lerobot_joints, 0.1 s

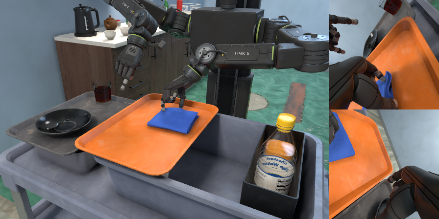R joints 127 41 -125 113 69 -59 53, 549 -169 1005, 11 -29 -95, 94 35 0, 60, tips 12 -10 103, 12 89 104, 5 36 62, -8 33 56, -18 33 50. L joints 89 30 -96 112 54 -52 24, 499 -30 920, 31 7 -95, -40 92 -6, 24, tips 13 -15 106, 12 -67 106, 5 -37 61, -8 -34 54, -18 -33 49. Torso joints 663. Camera 1193 320 1291, -79 -43 -43, -48 88 0
{"right_j1.pos": 126.6, "right_j2.pos": 40.9, "right_j3.pos": -125.1, "right_j4.pos": 113.5, "right_j5.pos": 69.1, "right_j6.pos": -58.6, "right_j7.pos": 53.1, "right_grip.pos": 74, "right_thumb_x.pos": 12.2, "right_thumb_y.pos": -9.9, "right_thumb_z.pos": 103.4, "right_index_x.pos": 12.5, "right_index_y.pos": 88.5, "right_index_z.pos": 103.9, "right_middle_x.pos": 4.8, "right_middle_y.pos": 36.4, "right_middle_z.pos": 62.3, "right_ring_x.pos": -8.1, "right_ring_y.pos": 33.5, "right_ring_z.pos": 55.7, "right_little_x.pos": -18.1, "right_little_y.pos": 33.1, "right_little_z.pos": 49.7, "left_j1.pos": 89.3, "left_j2.pos": 29.5, "left_j3.pos": -96.1, "left_j4.pos": 112.5, "left_j5.pos": 54.4, "left_j6.pos": -51.8, "left_j7.pos": 23.8, "left_grip.pos": 29, "left_thumb_x.pos": 12.5, "left_thumb_y.pos": -15.2, "left_thumb_z.pos": 105.8, "left_index_x.pos": 12.2, "left_index_y.pos": -66.5, "left_index_z.pos": 106.4, "left_middle_x.pos": 5.4, "left_middle_y.pos": -36.6, "left_middle_z.pos": 61.0, "left_ring_x.pos": -7.9, "left_ring_y.pos": -33.9, "left_ring_z.pos": 54.5, "left_little_x.pos": -18.1, "left_little_y.pos": -33.4, "left_little_z.pos": 48.9, "t1.pos": 663.4}

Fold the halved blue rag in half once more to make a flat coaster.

{"right_j1.pos": 126.6, "right_j2.pos": 40.9, "right_j3.pos": -125.1, "right_j4.pos": 113.5, "right_j5.pos": 69.2, "right_j6.pos": -58.6, "right_j7.pos": 53.1, "right_grip.pos": 74, "right_thumb_x.pos": 12.2, "right_thumb_y.pos": -10.0, "right_thumb_z.pos": 103.3, "right_index_x.pos": 12.5, "right_index_y.pos": 88.9, "right_index_z.pos": 104.3, "right_middle_x.pos": 4.7, "right_middle_y.pos": 36.4, "right_middle_z.pos": 62.4, "right_ring_x.pos": -8.2, "right_ring_y.pos": 33.5, "right_ring_z.pos": 55.8, "right_little_x.pos": -17.7, "right_little_y.pos": 33.3, "right_little_z.pos": 49.5, "left_j1.pos": 89.3, "left_j2.pos": 29.5, "left_j3.pos": -96.1, "left_j4.pos": 112.4, "left_j5.pos": 54.4, "left_j6.pos": -51.8, "left_j7.pos": 23.8, "left_grip.pos": 73, "left_thumb_x.pos": 12.5, "left_thumb_y.pos": 10.5, "left_thumb_z.pos": 103.2, "left_index_x.pos": 12.7, "left_index_y.pos": -89.7, "left_index_z.pos": 103.4, "left_middle_x.pos": 5.4, "left_middle_y.pos": -36.6, "left_middle_z.pos": 61.8, "left_ring_x.pos": -8.9, "left_ring_y.pos": -34.2, "left_ring_z.pos": 55.2, "left_little_x.pos": -18.1, "left_little_y.pos": -32.9, "left_little_z.pos": 49.6, "t1.pos": 663.4}
